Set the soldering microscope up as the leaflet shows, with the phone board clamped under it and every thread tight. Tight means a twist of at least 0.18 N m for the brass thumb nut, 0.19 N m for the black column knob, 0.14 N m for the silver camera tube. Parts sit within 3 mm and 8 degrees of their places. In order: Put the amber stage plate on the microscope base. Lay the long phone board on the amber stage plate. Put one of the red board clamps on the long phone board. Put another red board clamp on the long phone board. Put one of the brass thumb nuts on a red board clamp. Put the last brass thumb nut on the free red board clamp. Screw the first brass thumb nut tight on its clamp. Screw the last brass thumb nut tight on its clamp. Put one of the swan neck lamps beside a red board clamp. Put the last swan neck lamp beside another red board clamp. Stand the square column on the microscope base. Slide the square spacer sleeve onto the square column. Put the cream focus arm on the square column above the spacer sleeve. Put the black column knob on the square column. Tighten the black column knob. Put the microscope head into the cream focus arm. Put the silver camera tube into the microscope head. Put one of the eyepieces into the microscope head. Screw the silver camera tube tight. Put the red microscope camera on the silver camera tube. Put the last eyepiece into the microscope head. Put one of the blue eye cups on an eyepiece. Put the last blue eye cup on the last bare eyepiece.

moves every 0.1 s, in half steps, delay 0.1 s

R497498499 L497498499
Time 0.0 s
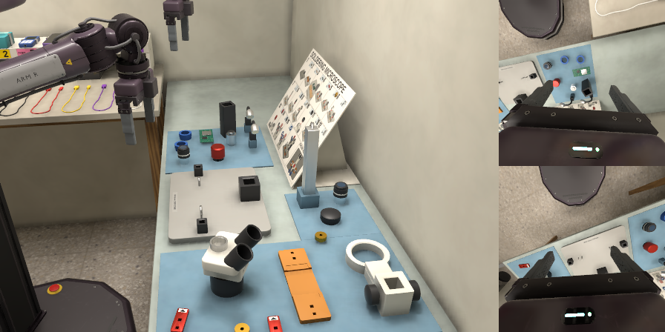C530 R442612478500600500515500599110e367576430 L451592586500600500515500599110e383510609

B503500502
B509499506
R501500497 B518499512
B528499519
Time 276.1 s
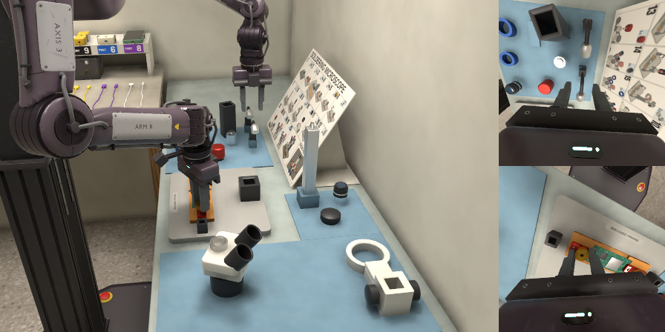C530 R473658470501600500440501580025e429573399 L504636567500600500599500514040e443537597

R498500497500500500504
hold
hold
hold
hold
hold
R499500498
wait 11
R499500498500512500500
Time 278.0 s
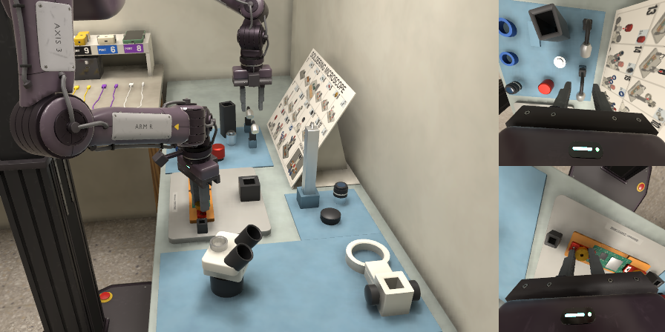C530 R473658470501600500440501580024e429573399 L504636567500600500599500514040e443537597

R499500498500542500500
R499500498500568500500
R499498498500576500500
R499498498500578500500
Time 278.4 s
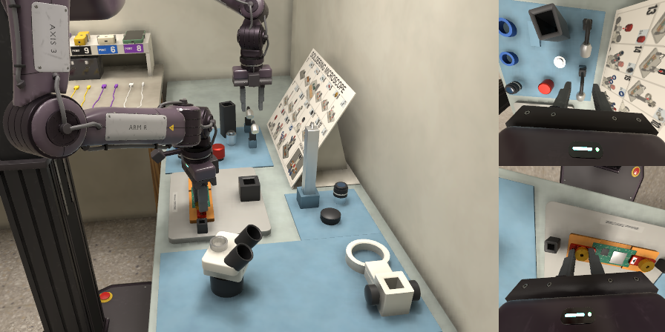C530 R473658470501600499473501596024e423573402 L504636567500600500599500514040e443537597

R499498498500578500500
R499498498500576500500
R499498498500576500500
R499498498500576500500
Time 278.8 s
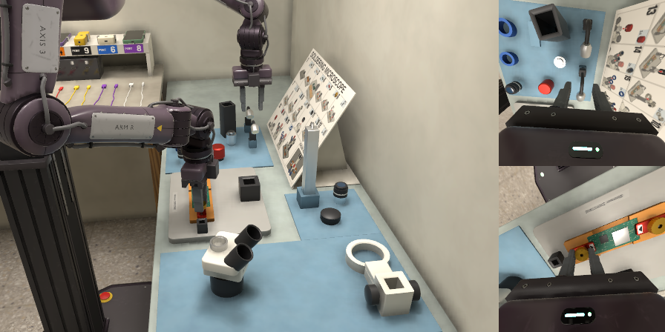C530 R473658470500600499539501592024e417573406 L504636567500600500599500514040e443537597

R499498498500576500500
R499498498500576500500
R499498498500576500500
R499498498500576500500
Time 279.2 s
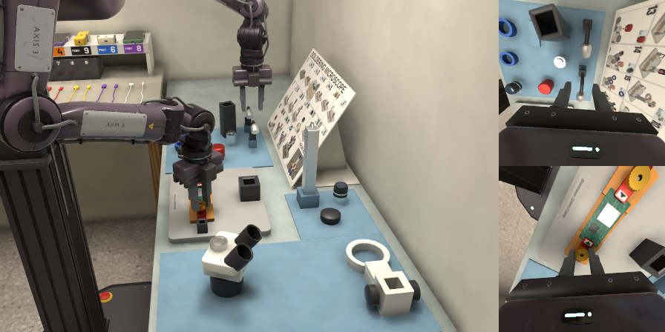C530 R473658470500600499584501554024e412573411 L504636567500600500599500514040e443537597

R499498498500576500500
R499498498500576500500
R499498498500576500500
R499498498500576500500
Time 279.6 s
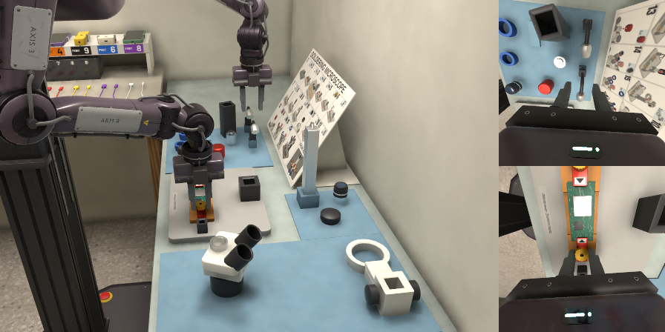C530 R473658470499600499600501505024e408573418 L504636567500600500599500514040e443537597

R499498498500576500500
R499498498500576500500
R499500498500570500500
R499498498500540500500
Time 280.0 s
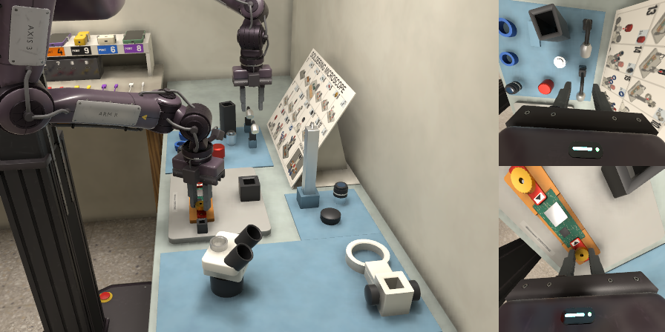C530 R473658470499600499586501448024e404572428 L504636567500600500599500514040e443537597

R499498498500530500500
R499498498502526499500
R499500498500500500500
hold
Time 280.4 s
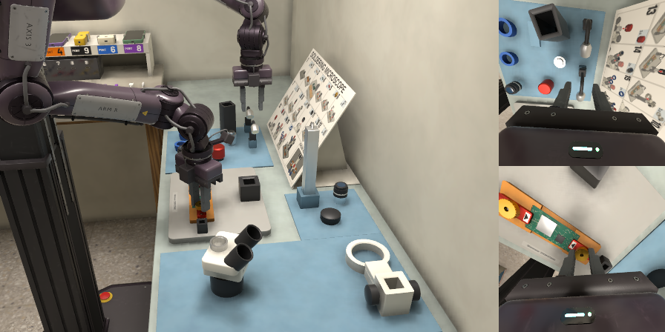C530 R473658470499600500574501433024e403571431 L504636567500600500599500514040e443537597

hold
hold
hold
R499500498500500500514
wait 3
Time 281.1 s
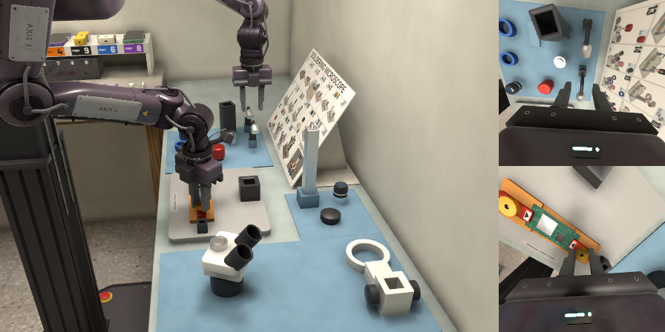C530 R473658470499600500575501434024e404572431 L504636567500600500599500514040e443537597

hold
hold
hold
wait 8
Re511506473
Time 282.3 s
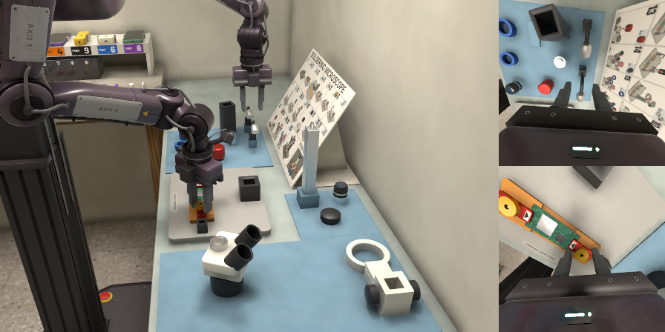C530 R473658470498600499575501434038e404572431 L504636567500600500599500514040e443537597

Re517508450
Re519508449
Re518506454
Re518504459
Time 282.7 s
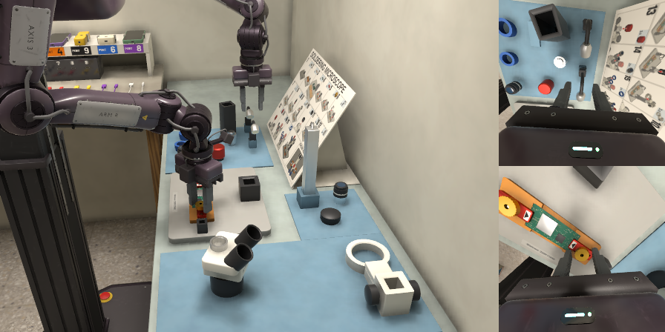C530 R473658470499600499575501434038e408573420 L504636567500600500599500514040e443537597

Re519500463
Re519500468
Re520502472
Re518502476
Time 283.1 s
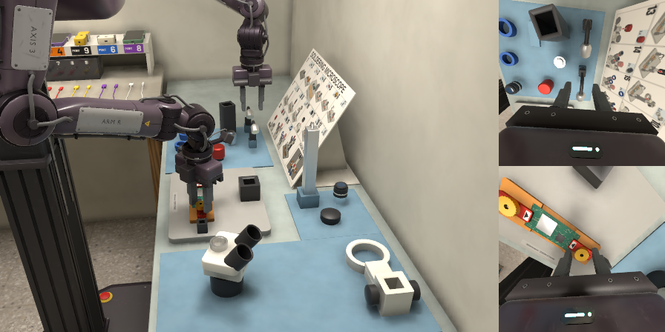C530 R473658470499600499575500434038e412573411 L504636567500600500599500514040e443537597

hold
hold
hold
R497500499500496500500
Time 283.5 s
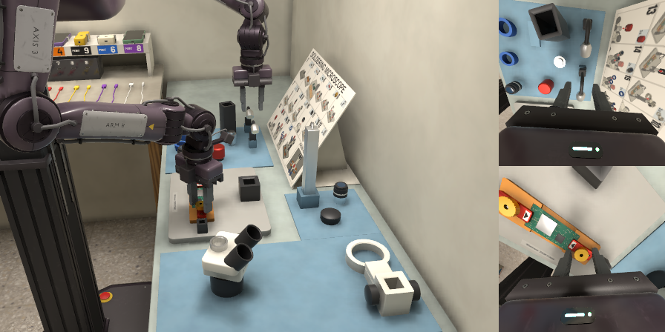C530 R473658470499600499575501434038e413573410 L504636567500600500599500514040e443537597

R499500498500476500500
R501500497500456500500
R499498498500448500500
R499498498500446500500
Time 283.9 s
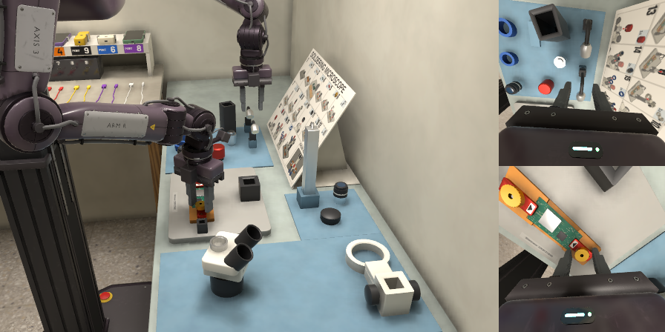C530 R473658470499600499588501453038e415574408 L504636567500600500599500514040e443537597

R498500497500446500500
R498500497501446502500
R499498498503446501500
R499498498502448499500
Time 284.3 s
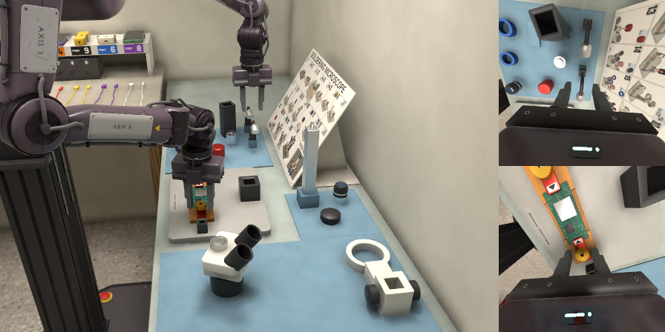C530 R473658470499600499600501499038e418573405 L504636567500600500599500514040e443537597

R499500498500448500500
R500500500500446500500
R502500499500446500500
R499500498500448500500
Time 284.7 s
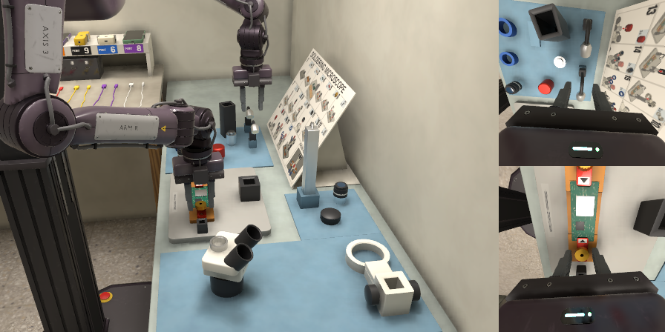C530 R473658470500600498592501540038e423573403 L504636567500600500599500514040e443537597

R497498499500448500500
R498498497500446500500
R499500498501446502500
R499500498501448502500
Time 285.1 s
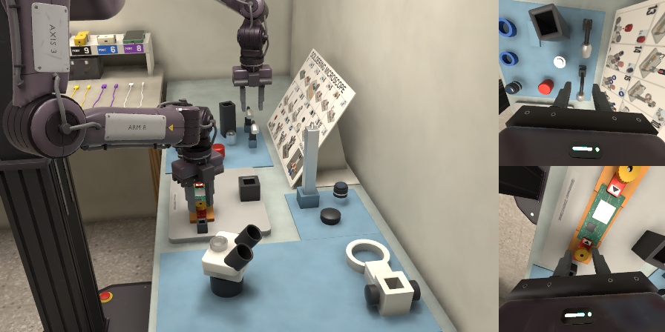C530 R473658470500600498568501573038e427573401 L504636567500600500599500514040e443537597

R499498498500448500500
R497500499500446500500
R500500500500446500500
R499500498500448500500
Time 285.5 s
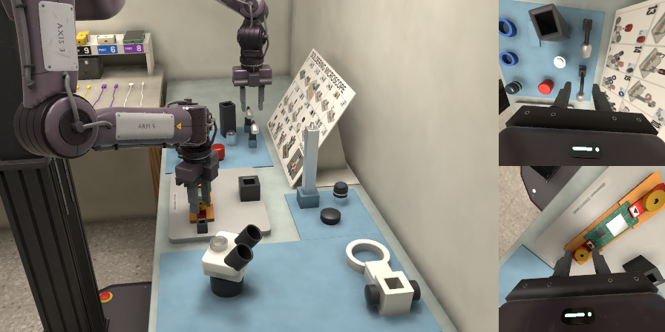C530 R473658470501600499537501593038e433572399 L504636567500600500599500514040e443537597

R499500498500448500500
R499498498500446500500
R499498498500446500500
R499500498501448502500
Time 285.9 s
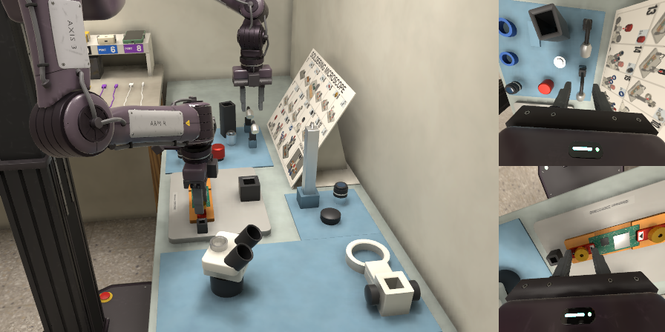C530 R473658470502600499491501600038e440571397 L504636567500600500599500514040e443537597

R499500498501448502500
R499498498500446500500
R499498498500446500500
R499500498500448500500
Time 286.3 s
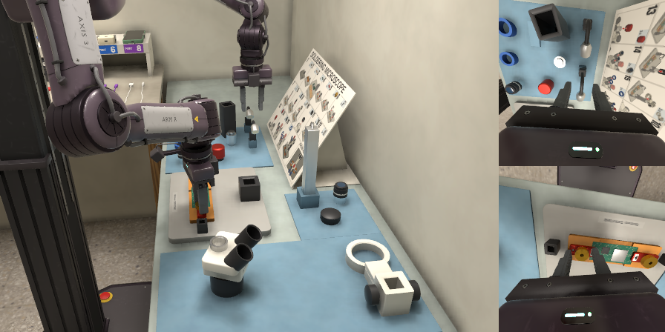C530 R473658470502600500456501590038e446570396 L504636567500600500599500514040e443537597

R499500498500448500500
R497500499500450500500
R497500499500470500500
hold
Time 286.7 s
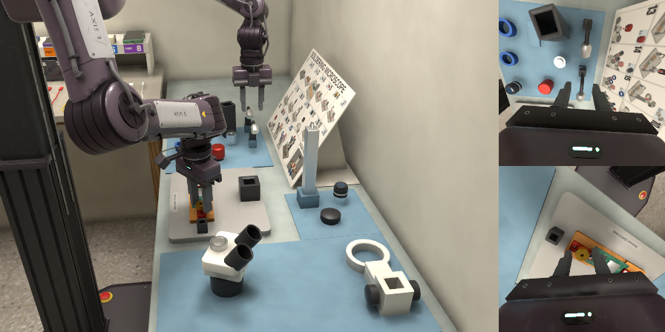C530 R473658470502600500425501566038e452568396 L504636567500600500599500514040e443537597

hold
R498498497500500500500
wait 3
R499500498500500500493
hold
hold
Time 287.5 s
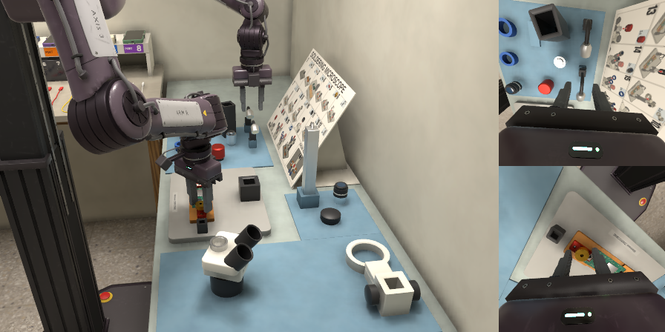C530 R473658470501600500425501566038e452568396 L504636567500600500599500514040e443537597

R499498498502500499504
hold
R499500498500500500493
R499500498
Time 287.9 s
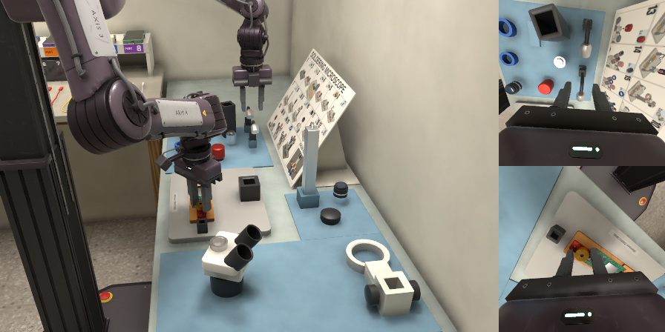C530 R473658470501600500425501566032e452568395 L504636567500600500599500514040e443537597

hold
R499500498500500500504
hold
R499500498500500500493
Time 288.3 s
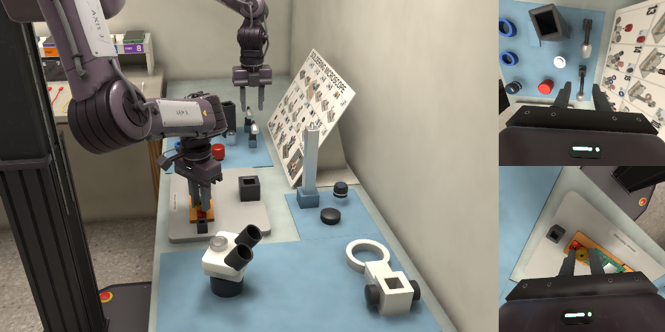C530 R473658470501600500425501566025e452568396 L504636567500600500599500514040e443537597

hold
hold
R498498497500500500504
hold
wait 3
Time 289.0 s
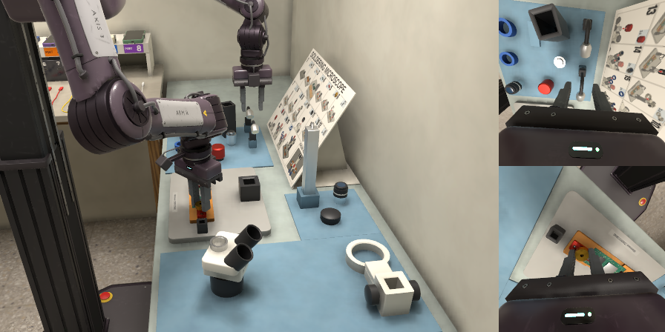C530 R473658470501600500425501566024e452568396 L504636567500600500599500514040e443537597

hold
R499498498
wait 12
R499498498502518499500
R499498498502546499500
R499498498500566500500
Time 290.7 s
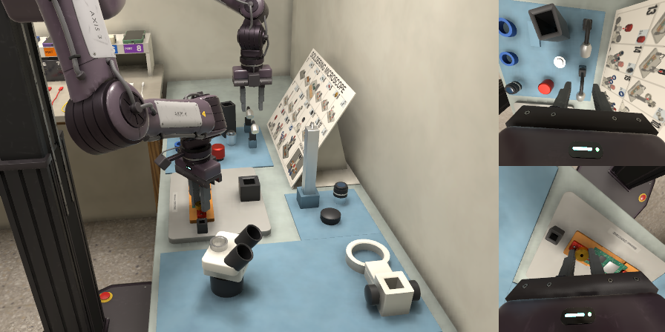C530 R473658470502600500442501581024e449569396 L504636567500600500599500514040e443537597

R499500498500572500500
R499500498500572500500
R499500498500572500500
R499500498500572500500
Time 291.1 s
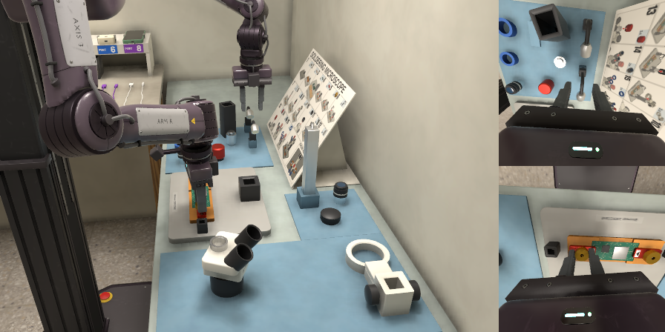C530 R473658470501600499488501599024e438572397 L504636567500600500599500514040e443537597

R499500498500572500500
R499500498500570500500
R499500498500570500500
R499500498500572500500
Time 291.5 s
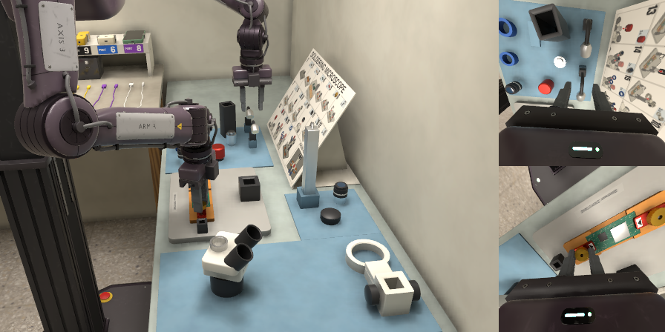C530 R473658470501600499542501591024e429573400 L504636567500600500599500514040e443537597

R499500498500572500500
R499500498500570500500
R499500498500570500500
R499500498500572500500
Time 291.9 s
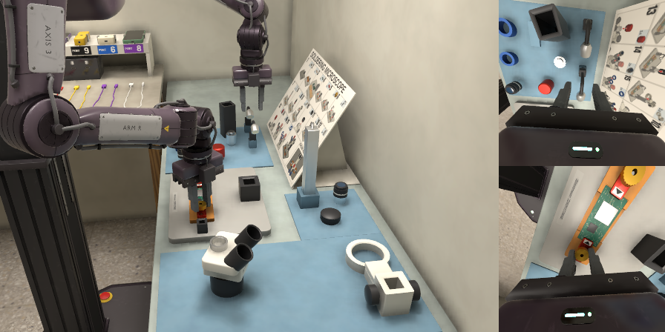C530 R473658470500600498587501549024e421573403 L504636567500600500599500514040e443537597

R499500498500572500500
R499500498500570500500
R499500498500570500500
R499500498500570500500
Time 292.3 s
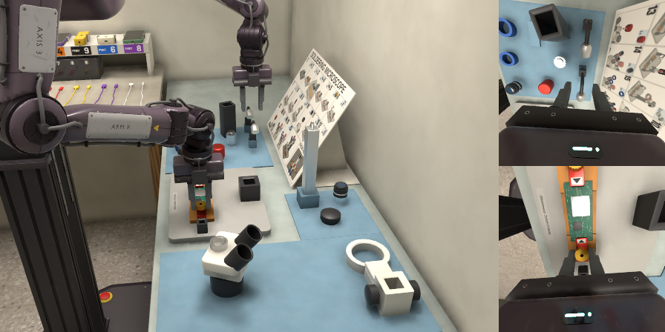C530 R473658470499600499600501502024e415574408 L504636567500600500599500514040e443537597

R499500498500570500500
R499500498500572500500
R499500498500572500500
R499500498500570500500
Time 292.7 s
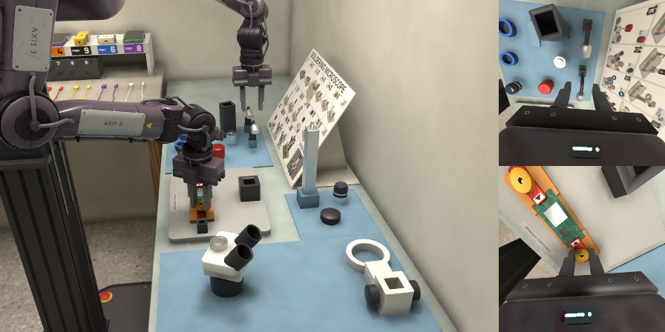C530 R473658470498600499586501449024e411573413 L504636567500600500599500514040e443537597

R499500498500570500500
R499500498500554500500
R499500498500526500500
hold
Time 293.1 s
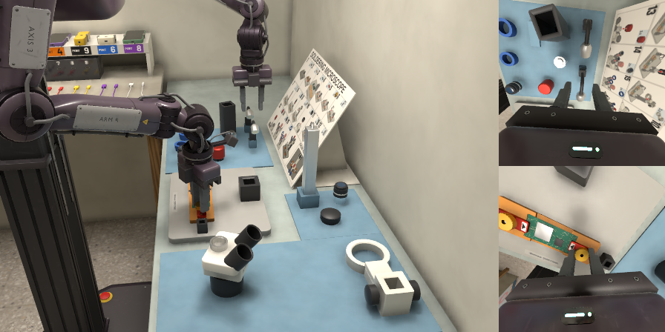C530 R473658470498600500560501420024e408573418 L504636567500600500599500514040e443537597

hold
R499500498500500500515
R499500498500500500514
hold
hold
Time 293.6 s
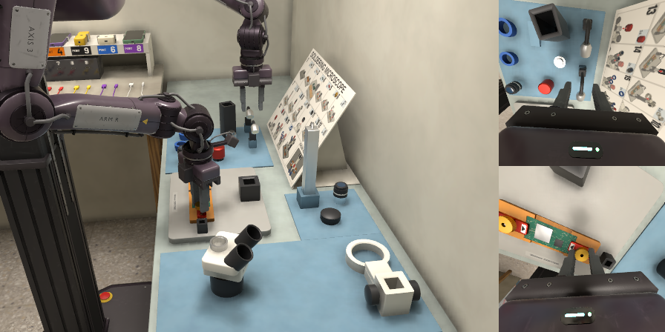C530 R473659470498600500559501419038e408573418 L504636567500600500599500514040e443537597

hold
hold
hold
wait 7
R499498498500486500500
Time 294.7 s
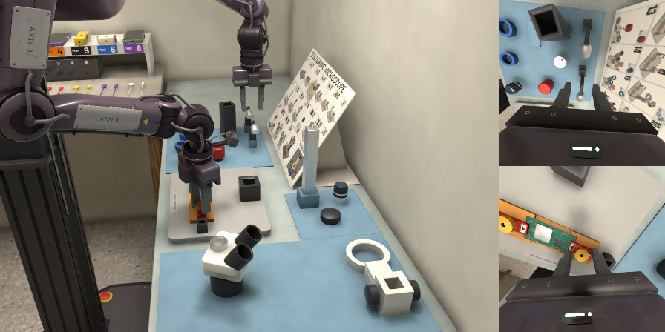C530 R473658470498600500561501420038e408573418 L504636567500600500599500514040e443537597

R499498498500462500500
R499500498500446500500
R499500498502440499500
R498498497502440499500
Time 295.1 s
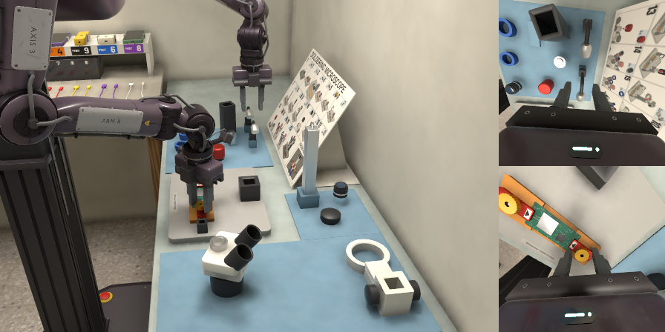C530 R473659470499600499585501447038e410573414 L504636567500600500599500514040e443537597

R498498497500440500500
R499500498500440500500
R500500500501440502500
R499500498501442502500
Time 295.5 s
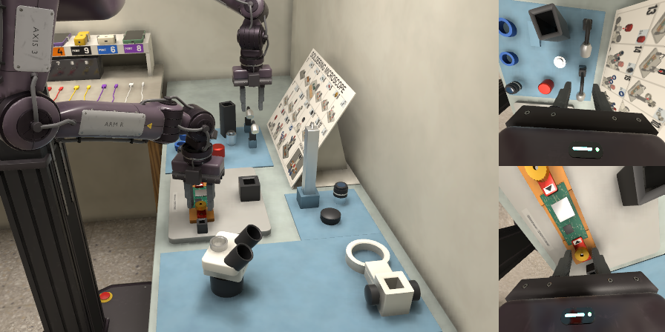C530 R473658470499600499600501497038e413574410 L504636567500600500599500514040e443537597

R498500497500442500500
R499498498500440500500
R500498500500442500500
R499500498500442500500
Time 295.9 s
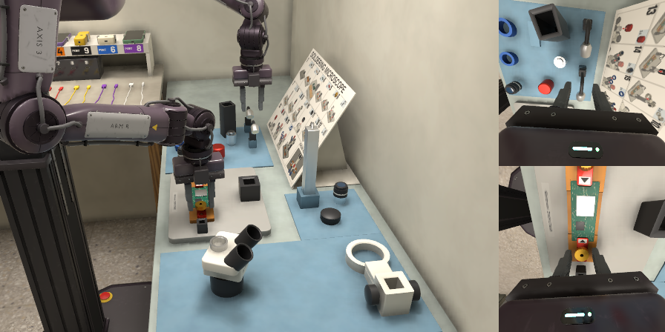C530 R473658470500600498591501541038e417574406 L504636567500600500599500514040e443537597

R499500498500440500500
R499500498501440502500
R499498498501442502500
R499498498500442500500
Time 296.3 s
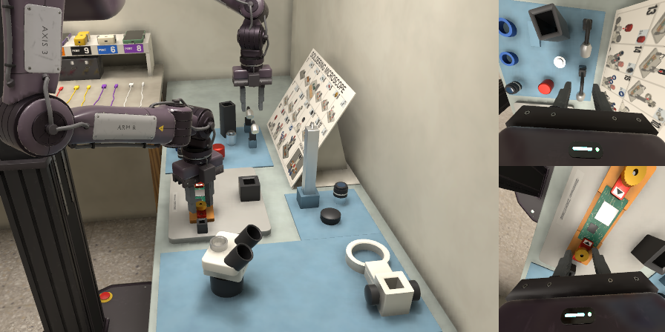C530 R473658470500600498567501574038e421573404 L504636567500600500599500514040e443537597

R499500498502440499500
R499500498503440501500
R498500497500442500500
R499498498500442500500
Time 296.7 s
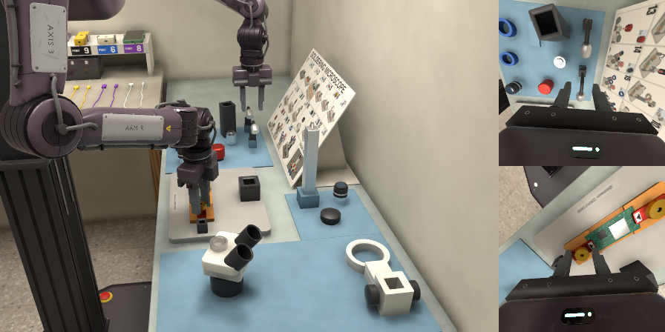C530 R473658470502600499521501598038e426573400 L504636567500600500599500514040e443537597

R499498498500442500500
R498500501500440500500
R497500499500440500500
R499500498500442500500
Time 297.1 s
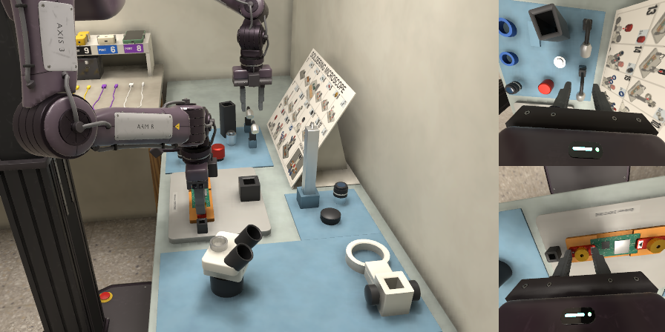C530 R473658470502600499475501597038e432572398 L504636567500600500599500514040e443537597

R500500500500442500500
R500498500500442500500
R499498498501454502500
R498500497
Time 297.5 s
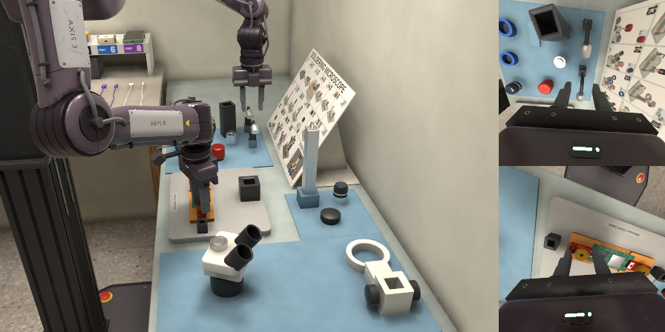C530 R473658470502600500442501581038e439571397 L504636567500600500599500514040e443537597

R498500497500496500500
hold
hold
hold
R498500501
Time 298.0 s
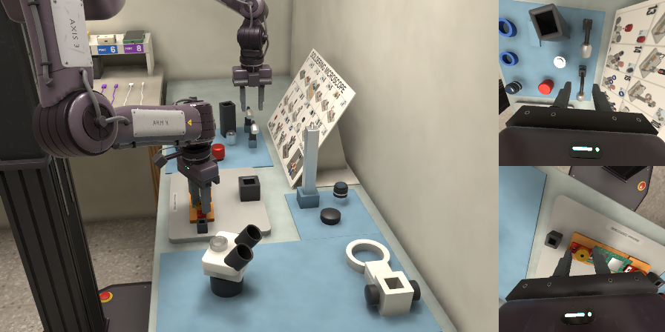C530 R473658470502600500440501580038e439571397 L504636567500600500599500514040e443537597

hold
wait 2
R499498498500500500493
hold
hold
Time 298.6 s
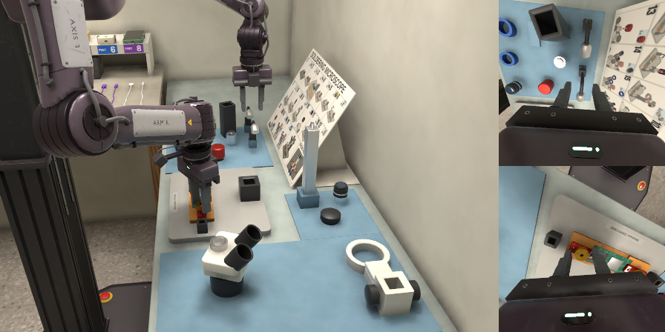C530 R473658470502600500440501580032e439571397 L504636567500600500599500514040e443537597

R499500498500500500504
R498500497500500500493
hold
hold
hold
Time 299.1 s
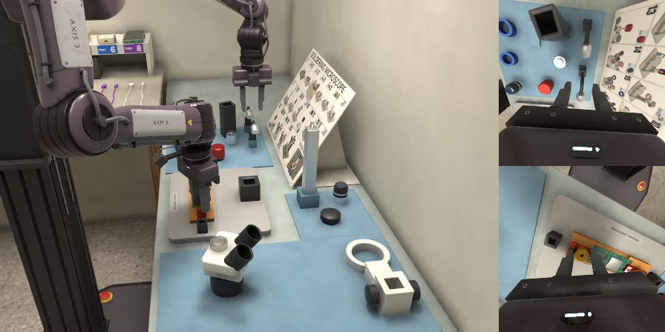C530 R473658470502600500440501580032e439571397 L504636567500600500599500514040e443537597

hold
R499500498500500500493
hold
hold
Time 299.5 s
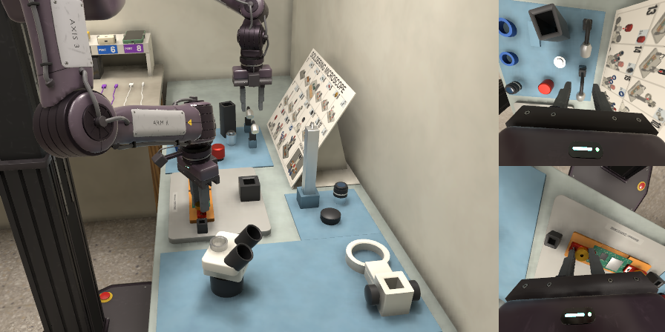C530 R473658470501600500440501580024e439571397 L504636567500600500599500514040e443537597

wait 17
R499500498500518500500
R499500498500550500500
R499500498500572500500
R499498498500576500500
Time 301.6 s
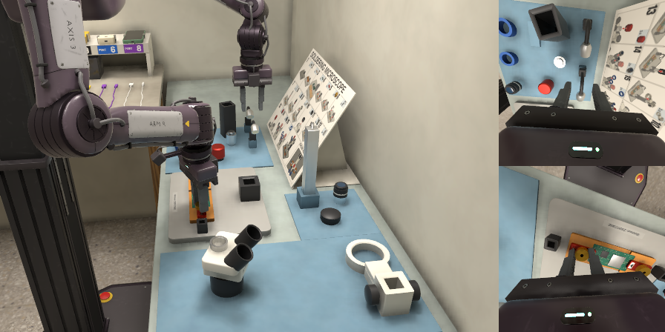C530 R473658470501600499463501593024e433572398 L504636567500600500599500514040e443537597

R499498498500576500500
R499498498500578500500
R499498498500578500500
R499498498500576500500
